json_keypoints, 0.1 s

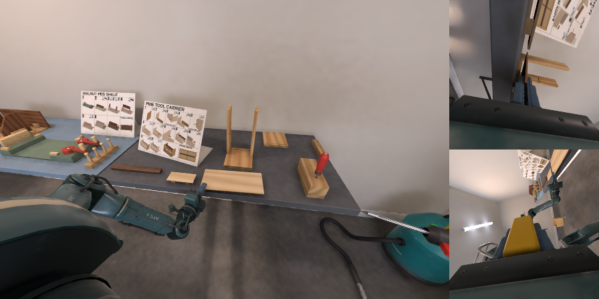R 377 -265 301, 1 100 0, 0 0 -100, 42. L 514 337 20, 99 12 -1, 1 0 100, 3. Base. Head 26 34. Camera 109 38 559, 74 36 -56, 44 -90 0
{"right": {"points": [376.0, -384.8, 301.5, 376.9, -264.7, 332.0, 376.7, -264.9, 270.2]}, "left": {"points": [394.4, 323.0, 21.3, 513.6, 336.9, 32.1, 513.4, 337.0, 8.6]}, "base": [0.0, 0.0, 0.000], "head": [0.451, 0.599]}

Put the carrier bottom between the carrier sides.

{"right": {"points": [375.7, -384.7, 302.1, 376.5, -264.7, 327.9, 376.4, -264.8, 275.9]}, "left": {"points": [391.5, 320.8, 40.7, 510.8, 333.0, 51.7, 510.9, 333.3, 31.5]}, "base": [0.0, 0.2, 0.000]}
